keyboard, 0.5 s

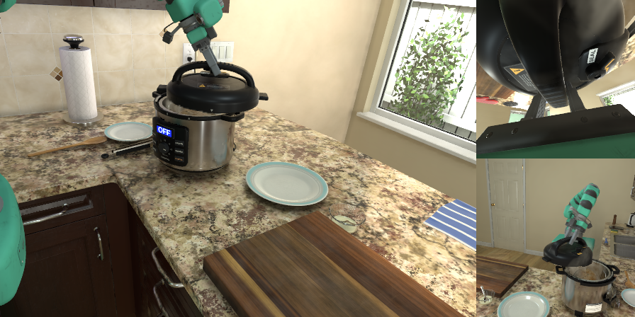R -43 217 962, 52 85 1, -4 2 100, 36. Camera 576, 4 46 89, 100 -9 0

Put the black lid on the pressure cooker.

> a47 f15 w75 e3 x36
